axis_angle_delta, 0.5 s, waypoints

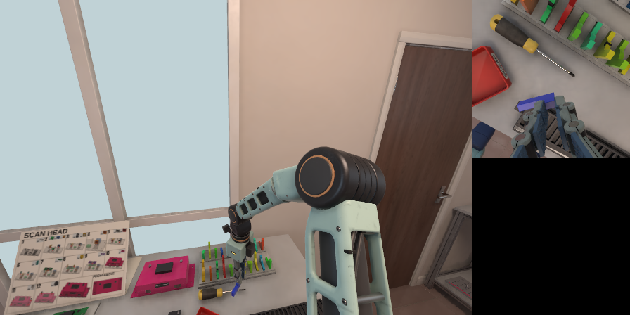R 459 14 153, 0 0 -100, 73 -68 0, 13. Base. Camera 12 117 757, 94 -18 -28, -19 -98 0

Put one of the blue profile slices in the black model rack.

position: -5.3 0.2 -2.6; rotation: 0.01 0.01 1.00 33.0; gripper: 0.8
